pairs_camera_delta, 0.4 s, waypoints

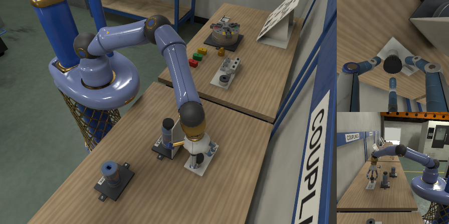R 113 164 798, 19 62 76, 35 -77 54, 62, tips 0 -39 147, 34 20 147, -34 19 146. Base. Camera 783, -1 -66 -75

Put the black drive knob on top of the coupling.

position x=+1 y=+5 z=+7 grip=-14 thumb thumb_x=+0 thumb_y=+8 thumb_z=+0 index index_x=-6 index_y=-4 index_z=+0 middle middle_x=+6 middle_y=-3 middle_z=+0 | base forward=+0 left=+0 turn_left=+0.0
